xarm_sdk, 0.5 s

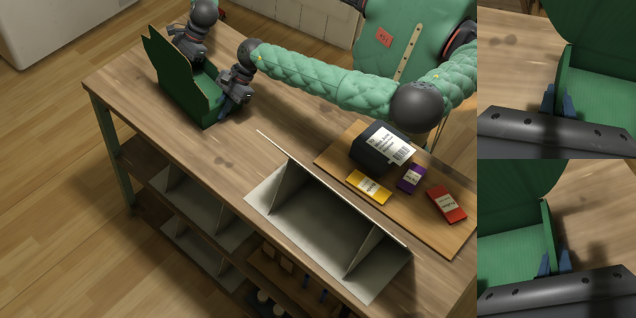R 703 -438 22, 55 -5 -83, -9 -100 0, 9. L 728 -215 28, 57 -6 -82, -10 -100 1, 11. Camera 1406 545 1218, -41 -41 -81, -71 70 1
right.set_servo_cartesian([703.3, -438.1, 22.0, 180.0, -33.8, -5.3])
right.set_gripper_position(72)
left.set_servo_cartesian([728.0, -214.8, 27.6, 179.3, -35.1, -5.2])
left.set_gripper_position(84)

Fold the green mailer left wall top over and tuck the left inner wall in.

right.set_servo_cartesian([703.7, -440.0, 19.5, 179.8, -35.1, -5.2])
right.set_gripper_position(55)
left.set_servo_cartesian([729.2, -211.9, -0.1, 180.0, -35.1, -5.4])
left.set_gripper_position(60)
